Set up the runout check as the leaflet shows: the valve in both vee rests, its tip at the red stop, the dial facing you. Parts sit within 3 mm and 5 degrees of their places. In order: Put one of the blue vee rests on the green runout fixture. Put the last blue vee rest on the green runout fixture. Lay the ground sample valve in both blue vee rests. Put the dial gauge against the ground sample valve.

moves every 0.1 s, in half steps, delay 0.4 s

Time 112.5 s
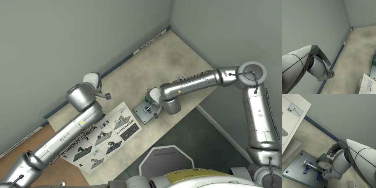C571 R516739322498600501445498584059t512513634i526588636m507588636r489543571e607654321 L449684321500600498512498401011t515469634i517430636m507453580r489457571e406629219

R510432495500502500500t498489499i500511499m500511499
R518436495t498489499i500510499m500511499
R532446496500504500500t499490499i500509499m500510500
R544454495498506500500
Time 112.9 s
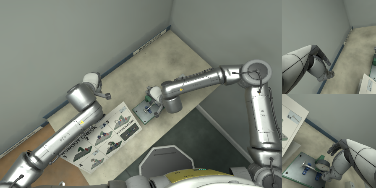C571 R516727322497600501446498584083t510501634i526601636m507601636r489543571e609647320 L449684321500600498512498401011t515469634i517430636m507453580r489457571e406629219

R558464492498508500500i500503500
R565470489498508500500i500501500
R569472489498510500500
R571472489498510500500
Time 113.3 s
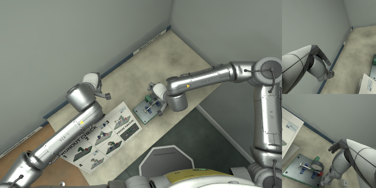C571 R522717321497600501448498585104t509490633i526611635m507612635r489543571e615640318 L449684321500600498512498401011t515469634i517430636m507453580r489457571e406629219

R571474489498508498500
R571476489498508498500
R569476489498510498500
R565478489498510500500
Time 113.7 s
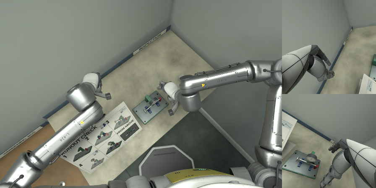C571 R537711319496600500455498589104t509490633i526612635m507612635r489543571e629635315 L449684321500600498512498401011t515469634i517430636m507453580r489457571e406629218

R553482490498508500500
R541486491
R524490494500502498500
hold
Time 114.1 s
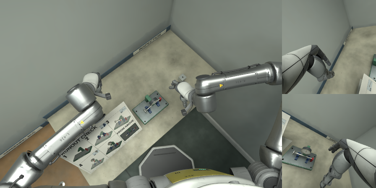C571 R551706317496600499460499592104t509490633i526612635m507612635r489543571e643632309 L449684321500600498512498401011t515469634i517430636m507453580r489457571e406629218

hold
hold
Lt500502500i500499500
Lt499505500i499495500
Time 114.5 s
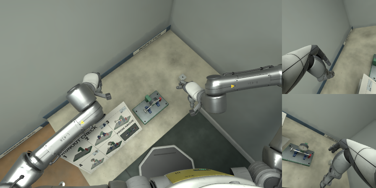C571 R555705316497600499462500592104t509490633i526612635m507612635r489543571e648631307 L449684321500600498512498401011t515469634i517430636m507453580r489457571e406629218

Lt499508500i500492500
Lt499510500i500490500
Lt498511500i500489500
Lt498511500i500489500
